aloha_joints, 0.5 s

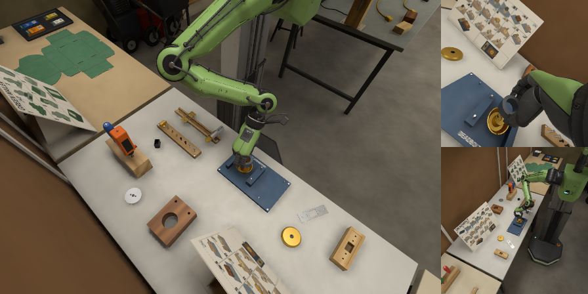R joints -46 49 131 -94 120, 188 -405 113, 0 0 -100, 6 -100 0, 38, tips 16 16 125, 24 70 126, 7 67 125, -10 43 56. Torso joints 884. Base. Camera 365 -771 806, -34 43 -84, 78 63 1
[-0.811, 0.856, 2.289, -1.638, 2.103, 0.39, 0.016, 0.016, 0.125, 0.024, 0.070, 0.126, 0.007, 0.067, 0.125, -0.010, 0.043, 0.056, 0.884, 0.000, 0.000, 0.000]

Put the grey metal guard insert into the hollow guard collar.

[-0.812, 0.855, 2.290, -1.639, 2.102, 0.24, 0.016, 0.028, 0.123, 0.024, 0.065, 0.125, 0.006, 0.061, 0.122, -0.010, 0.043, 0.056, 0.884, -0.039, -0.001, 0.063]
